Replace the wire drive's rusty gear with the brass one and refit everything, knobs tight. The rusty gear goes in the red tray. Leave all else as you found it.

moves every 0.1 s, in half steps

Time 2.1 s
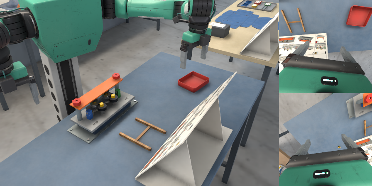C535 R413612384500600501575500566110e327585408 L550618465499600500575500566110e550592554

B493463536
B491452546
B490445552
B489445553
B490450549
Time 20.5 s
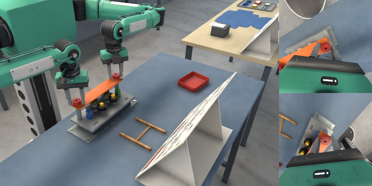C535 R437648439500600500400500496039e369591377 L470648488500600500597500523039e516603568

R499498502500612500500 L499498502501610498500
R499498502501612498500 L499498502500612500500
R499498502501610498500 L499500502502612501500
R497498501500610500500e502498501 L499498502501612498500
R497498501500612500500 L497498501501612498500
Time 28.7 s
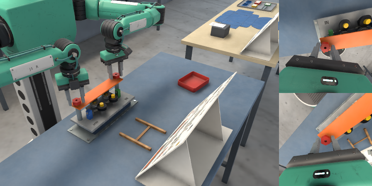C535 R437647439500600500594500533039e369590377 L470647488500600500413500451039e516601568

R499498502501604498500 L499498502500604500500e500494500
R499498502501568498500 L499498502500566500500
hold
R497500501500504500500 L497500501500504500500
R499498502500500500481 L497498501500500500480
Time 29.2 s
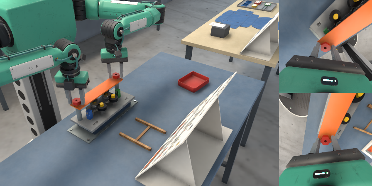C535 R437647439500600500600500493039e369588377 L470647488500600500401500489039e516600569

hold
hold
L497498501
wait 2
R499498502500454500500 L497498501498454499500
R499498502500408500500 L497498501498410499500
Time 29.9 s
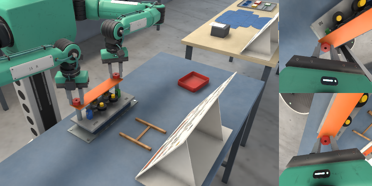C535 R438647439500600500599500515031e369589377 L471647488500600500405500467032e516600569

R499496502500390500500 L497498501498390499500
R499496502497388501500 L497498501498388499500
R499498502497388501500e504500501 L497498501498388499500e499498497
R499498502499388502500 L497498501498388499500
R499498502499388502500 L497498501497388501500
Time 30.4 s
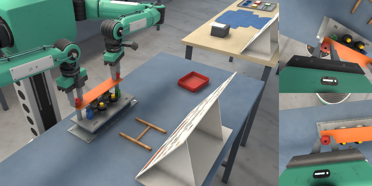C535 R438647439500600500540500592031e369590377 L471647488500600500478500402032e516601568

R499498502497386501500 L497498501497388501500
R499498502497386501500e504500501 L497498501497388501500e498500499
R499498502497388501500 L497498501497388501500
R499498502497388501500 L497498501498388499500
R499498502497388501500e503500499 L497498503498388499500
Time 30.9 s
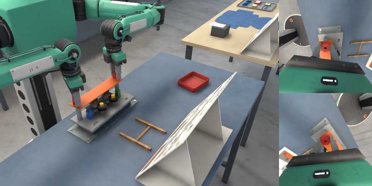C535 R438647439500600501443499582031e369591377 L471647488500600501572501430032e516602568

R499498502498388499500 L497498503498388499500
R499498502498388499500 L497498503498388499500
R499498502498388499500 L497498503498388499500
R499498502498388499500e502500501 L497498503498388499500e500498500
R499498502498388499500 L497498503498388499500
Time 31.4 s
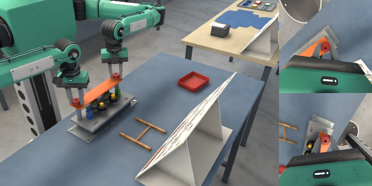C535 R438647439500600500400500494031e369591377 L471647488500600500597500525032e516602568

R499498502498388499500 L497498503498388499500
R499498502498388499500 L497498503498388499500
R499498502500388500500e500498500 L497498503498388499500
R499498502500388500500 L497498503500388500500e500502500
R499498502498388499500 L497498503500388500500
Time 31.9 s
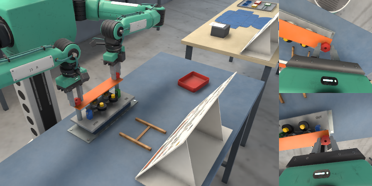C535 R438647439500600500453500412031e369591377 L471647488500600500529500596032e516603568

R499498502497388501500 L497498503498388499500
R499498502497388501500 L497498503497388501500e499504502
R499498502497388501500 L497498503497390501500
R499498502497394501514 L497498503498396499514
R499498502497432501508 L497498503498434499507
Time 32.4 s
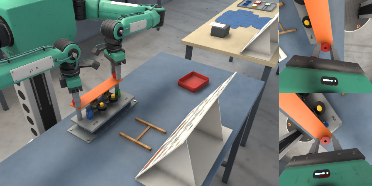C535 R438647439500600500546500411045e369592377 L470647488500600501438499579044e516604568

L497498501498474499500
hold
R497498501
R497498501500500500500
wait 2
R499498502500546500500 L497498503500546500500e501496503
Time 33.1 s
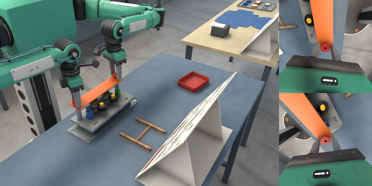C535 R437647439500600500550500414039e369592377 L470647488500600500435500576039e516604568

R499498502501592498500 L497498501500590500500
R497498501501610498500 L499498502500610500500
R497498501500610500500e502498501 L499498502500612500500
R499498502500612500500 L499500502500612500500
R499498502501612498500e502494501 L499498502501612498500e501492498
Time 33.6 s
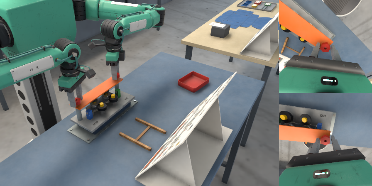C535 R438647439500600500461500408039e369592377 L470647488500600500521500598039e516604569

R497498501501612498500 L497498501501612498500
R497498501500612500500 L497498501503612499500
R499500502500612500500e506496502 L497500501502612501500
R499500502500612500500 L499498502500612500500
R499498502501612498500 L499498502500612500500
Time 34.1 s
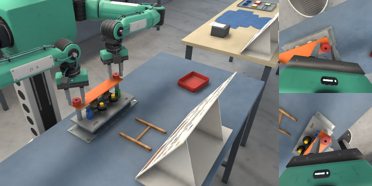C535 R438647439500600500401500485039e369591377 L470647488500600500594500533039e516603568

R499496502501612498500 L499498502501612498500e500490500
R497498501501612498500 L497498501501612498500
R497500501500612500500 L497498501501612498500
R497500501500612500500e502496501 L499500502502612501500
R499498502501612498500 L499498502500612500500
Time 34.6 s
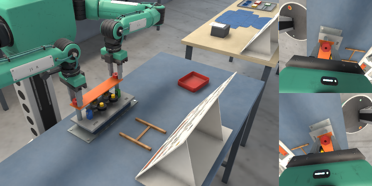C535 R437647439500600500436500577039e369590377 L470647488500600500577500436039e516602568

R499498502501612498500 L499498502500610500500
R499498504500612500500 L497498501501610498500e499494496
R497498501500610500500 L497500501501612498500
R497498501501610498500e498492499 L499498502500612500500
R499498502501612498500 L499498502500612500500
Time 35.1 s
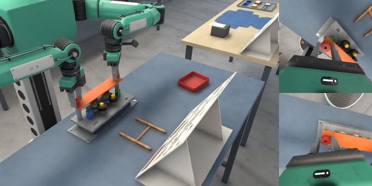C535 R437647439500600499531501595039e369590377 L470647488500600500487500401039e516601568

R499498502501612498500 L499498502501612498500
R499498502501612498500 L497500501501612498500
R497498501501612498500e500496500 L497498501500612500500e500496500
R497498501501612498500 L497498501500612500500
R499498502501604498500 L499498504500604500500
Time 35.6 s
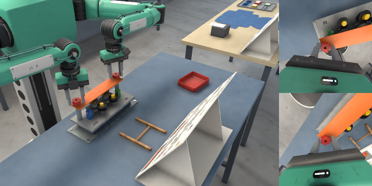C535 R437647439500600499597500523039e369589377 L470647488500600500408500460039e516601568

R499498502501566498500 L499500502500566500500
R499498502500526500500 L499498502500526500500
hold
R497500501500500500480 L497498501500500500481
hold
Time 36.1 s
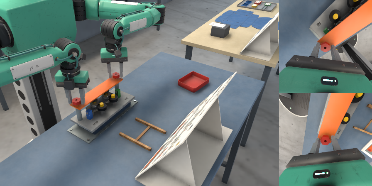C535 R438647439500600500600500493033e369589377 L471647488500600500401500489032e516601569

hold
R499498502
hold
hold
R499498502500454500500e502498501 L497498501500454500500
R499498502500408500500 L497498501500408500500
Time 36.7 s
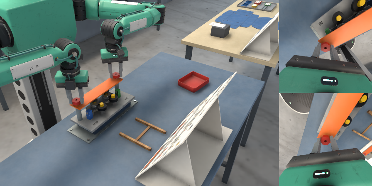C535 R438647439500600500599500515031e369589377 L471647488500600500405500468032e516601568

R499498502500390500500 L497498501498388499500
R499498502499388502500e502500501 L497498501498388499500e499500497
R499498502499388502500 L497498501498388499500
R499498502499388502500 L497498501497388501500
R499498502497388501500 L497498501497388501500
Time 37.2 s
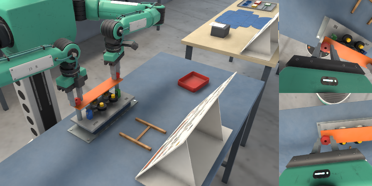C535 R438647439500600501539499592031e369590377 L470647488500600500478501402032e516601568

R499498502497388501500e504502501 L497498501497388501500e498500499
R499498502497388501500 L497498501497388501500
R499498502497388501500 L497498501498388499500
R499498502497388501500e508500503 L497498501498388499500
R499498502496388501500 L497498503496388499500
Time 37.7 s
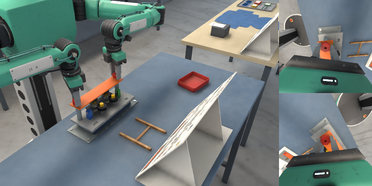C535 R438647439500600501442499582031e369591377 L470647488500600501572501431032e516602568

R499498502498388499500 L497498503496388499500e502500507
R499498502498388499500 L497498503498388499500
R499498502498388499500 L497498503498388499500
R499498502498388499500e504502501 L497498503498388499500
R499498502498388499500 L497498503498388499500
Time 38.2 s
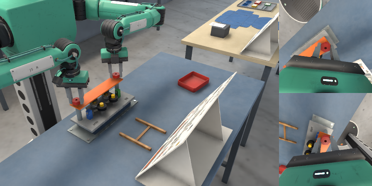C535 R438647439500600501400500494031e369591377 L471647487500600500597500525032e516602568

R499498502498388499500 L497498503498390499500
R499498502498388499500e500500500 L497498503498390499500e500502500
R499498502498388499500 L497498503498388499500
R499498502498388499500 L497498503497388501500
R499498502498388499500 L497498503497388501500e499502502
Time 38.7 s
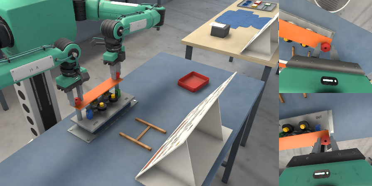C535 R438647439500600501453500412031e369592377 L471647488500600500530500595032e516603568

R499498502498388499500 L497498503497388501500
R499498502498388499500 L495498503497388501500
R499498502498388499500e502500501 L497498503497388501500e499504502
R497498501498396499500 L497498501499396502500
R497494501500434500500 L497496501500434500500
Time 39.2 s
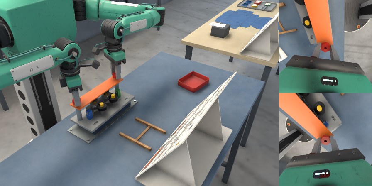C535 R438647439500600500546500411031e369592377 L471647488500600500438500579032e516603568

R497492501500474500500 L497492501500474500500
hold
hold
hold
R497484501 L497484501
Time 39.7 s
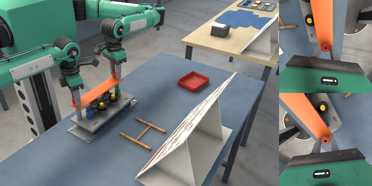C535 R437646439500600500550500414031e369592377 L471646488500600500435500576032e516603568

R497470501 L497468503
R497452501 L497452503
R492444497500504500500 L501446509500502500500e503450505
R475456479500520500500e466476495 L515458532500514500500e506444538
R455478458500540500500 L527476559500530500500e503470573
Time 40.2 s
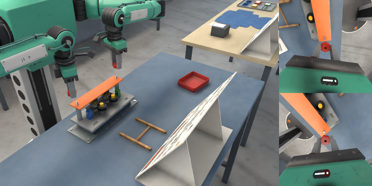C535 R434635436500600500542500409031e366587376 L473635492500600500440500580032e516594571

R446492448500572500500 L534498581500560500500e501500599
R446502448500598500500 L537516590501586498500
R452522454500608500500 L535552579503602499500
R460542461500610500500 L528584560503608499500
R470558469500610500500e458518501 L519606538503610499500
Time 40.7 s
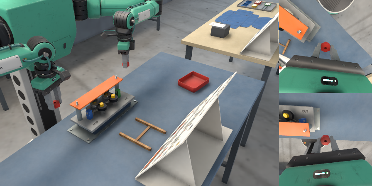C535 R422641424500600500454500411031e345589374 L481648511500600500519500598032e514600596

R478566476500612500500 L511614523501606498500
R484568484500612500500 L504616514500584500500
R487570489500612500500 L501612509500558500500
R490572492498610499500 L501590504501530498500
R493574496499610497500e494526500 L499562502
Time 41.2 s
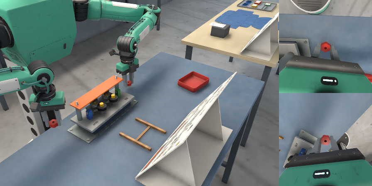C535 R419660420500600500400500492031e339597374 L482675513500600500568500573032e511613601

R494576498499610497500 L497536501
R494574498501604498500 L497522501
R496568499500576500500
R498554499500542500500
R499538502498518499500
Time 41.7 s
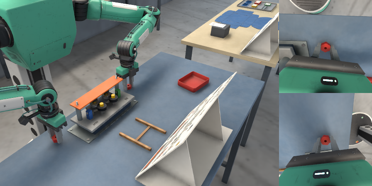C535 R418677419499600500417500556031e339604374 L482679513500600500568500573032e511615601

R499522502
R499510502
hold
hold
R500498500 L500500500
hold
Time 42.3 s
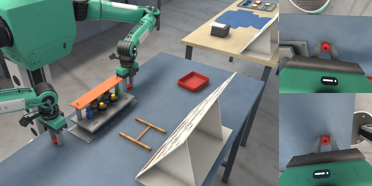C535 R418679420500600500418500557031e340606374 L482679513500600500568500573032e511615601

hold
hold
L499498502
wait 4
R499498502500500500514 L497498501500500500514
R499498502500500500511 L497498501500500500510
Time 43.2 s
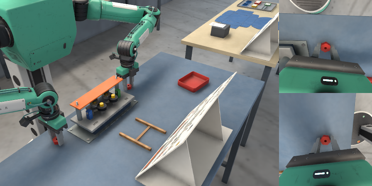C535 R418679419500600500418500557045e340606374 L482679513500600500568500573044e511615601

hold
hold
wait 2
R497494501 L499492502
R497486501 L497482501
R497472501 L498458499
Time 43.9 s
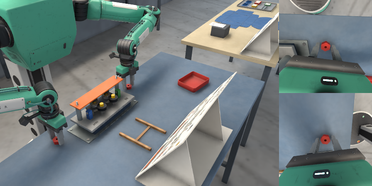C535 R418677419500600499418500557042e339605374 L482677513500600500568500573042e511615601

R497452501 L498426499500502500500
R497448501 L492400491500518500526
R497458501 L484384478500546500500
R499476502 L473390455500570500500e520446435
L460406432502582501500
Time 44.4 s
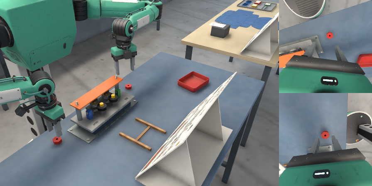C535 R418667420500600499418500557042e338602374 L478650506500600499590500543068e514604594

R498498499 L446432410502588501500
L437458397500588500500
L435480392500588500500
L434492389500588500500
L436498394500578500500
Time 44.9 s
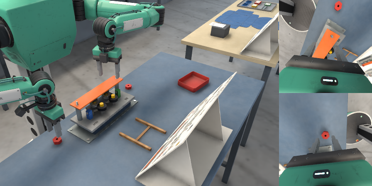C535 R418668419500600499418500557042e338602374 L462642478500600501594501465068e515599558

L443500405498562499500e472494389
L456500429498540499500
L473498455498518499500
L486498478
L494500492
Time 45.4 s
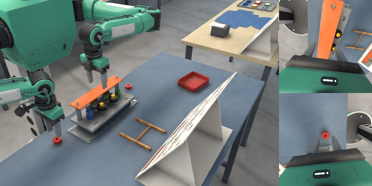C535 R418668419500600499418500557042e338602374 L454642464500600500582500443068e509598539

L497500497
hold
hold
hold
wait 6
L501498504
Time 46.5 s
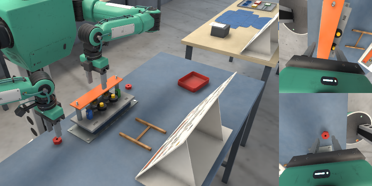C535 R418668419500600500418500557042e338602374 L454643463500600500583500444068e509598538

hold
hold
hold
L499508504
L501518504
L501528504
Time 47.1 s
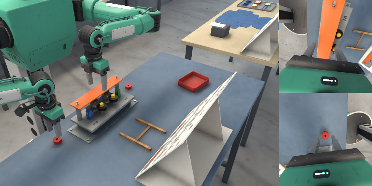C535 R418668419500600500418500557042e338602374 L454645464500600500583500444068e509599538

L501534503
L499530504
L499520504
L499508502
hold
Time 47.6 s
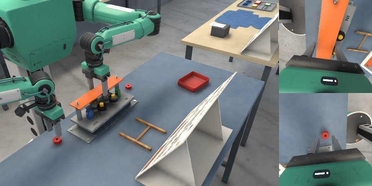C535 R418668419500600500418500557042e338602374 L454651464500600500583500444068e509603539

hold
L499498504500500500476
hold
hold
hold
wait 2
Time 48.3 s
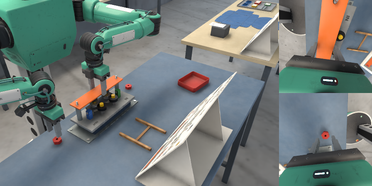C535 R418668419500600500418500557042e338602374 L454651464500600500583500444055e509603539

L501488503
L501474503
L499460504
L499452502
L505450497
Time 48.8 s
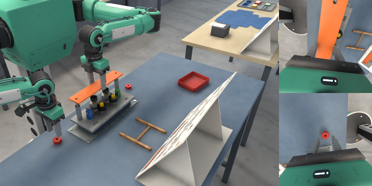C535 R418668419500600500418500557042e338602374 L454643464500600500583500444055e509599538

L516456491
L543470472
L570484454
L594496441e497490491
L602504433
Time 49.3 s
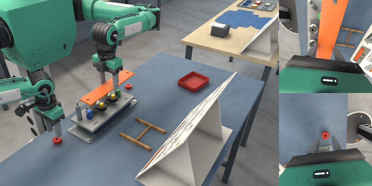C535 R418668419500600500418500557042e338602374 L471638452499600501583501444055e508596537

L600530434
L587560441
L570592456
L548612470e488552485
L528618484e488552485
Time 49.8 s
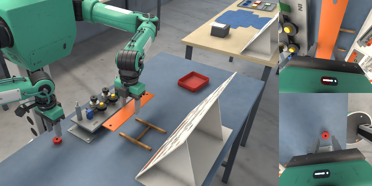C535 R418668419500600500418500557042e338602374 L489660439499600500583501444055e506604532

L515610492
L505588497
L502560501
L499534502
L497520503
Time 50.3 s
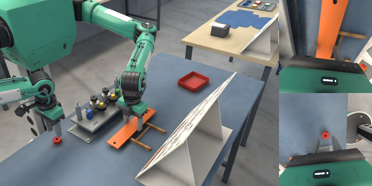C535 R418668419500600500418500557042e338602374 L491678438500600500583500444055e503614531

L499508504
hold
hold
L499500502500500500514
L499500502500500500513
hold
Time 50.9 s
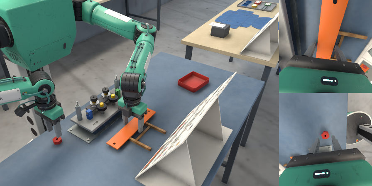C535 R418668419500600500418500557042e338602374 L491678438500600500583500444068e503615531

hold
L499490502
L499478504
L499456504500510500500
L496432505500526500500
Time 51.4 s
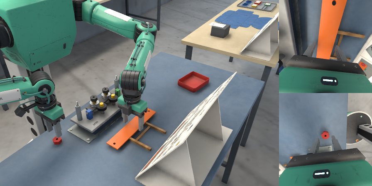C535 R418668419500600500418500557042e338602374 L491674438500600500581500442068e504613531

L493422508500552500500e508454501
L489426513500580500500
L483436520500598500500
L479444525500604500500
L473450529501606498468e509472516
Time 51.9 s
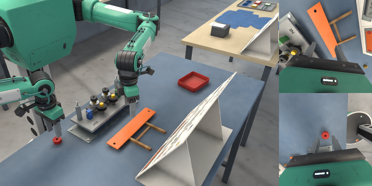C535 R418668419500600500418500557042e338602374 L487656442500600499523500403068e507603534

L466458537503606499500e509470516
L461466542502604501500
L460476546502604501500
L459484547500604500500
L458494549500604500500e510496527
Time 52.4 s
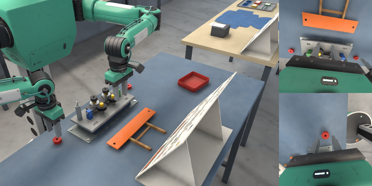C535 R418668419500600500418500557042e338602374 L478649452500600500433500426036e510598540

L454498548502604501500
L454498548502604501500
L453502552502598501500
L453498554500588500500
L456498549500564500500
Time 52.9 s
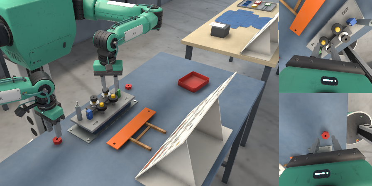C535 R418668419500600500418500557042e338601374 L466649465500600500400500506036e512598546

L467498535500532500500
L480500521
L489500513
L495500509502500501500
L498498506
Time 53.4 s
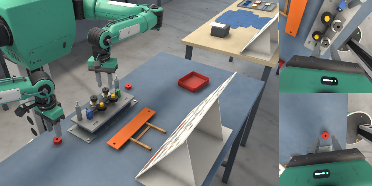C535 R418668419500600500418500557042e338601374 L460649470500600500402500521036e512598548

hold
hold
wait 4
L499512502
L500526500
L500530500
